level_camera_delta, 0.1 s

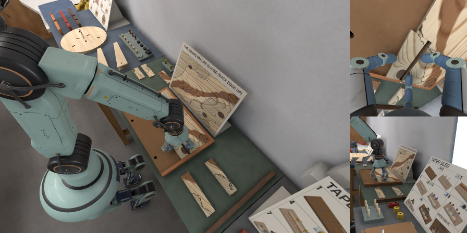R 14 661 289, 10 99 7, 82 -12 55, 58, tips 0 -37 138, 32 19 138, -32 19 138. Base. Camera 693, 0 84 54, 100 0 0

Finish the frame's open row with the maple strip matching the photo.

R510500507500500500499t500500500i500500500m500500500 B500500500
